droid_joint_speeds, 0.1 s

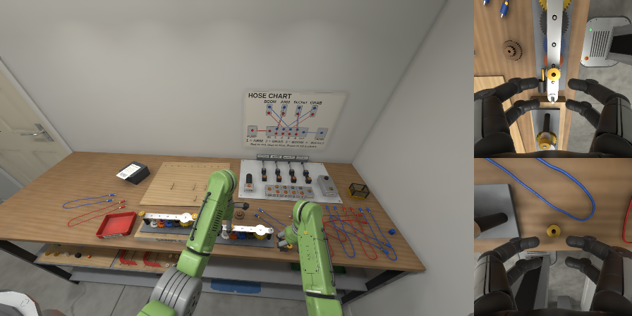R joints 3 -30 66 69 131 134 -141, 430 -216 43, 0 0 -100, -4 -100 0, 36, tips 18 -26 130, 18 26 130, -18 26 130, -18 -26 130. L joints -19 -4 55 67 106 164 122, 487 60 123, 1 0 -100, -100 4 -1, 40, tips 18 28 130, 18 -28 131, -18 -28 130, -18 28 130. Torso joints 780. Base. Camera 119 3 778, 77 3 -63, 3 -100 0

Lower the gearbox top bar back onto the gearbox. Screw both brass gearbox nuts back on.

[-0.01, 0.00, 0.00, 0.00, 0.00, 0.00, 0.01, 0.71, 0.000, 0.000, 0.000, 0.000, 0.000, 0.000, 0.000, 0.000, 0.000, 0.000, 0.000, 0.000, 0.02, -0.01, 0.00, 0.01, 0.01, 0.00, -0.01, 0.68, 0.000, 0.000, 0.000, 0.000, 0.000, 0.000, 0.000, 0.000, 0.000, 0.000, 0.000, 0.000, 0.000, 0.000, 0.000, 0.00]
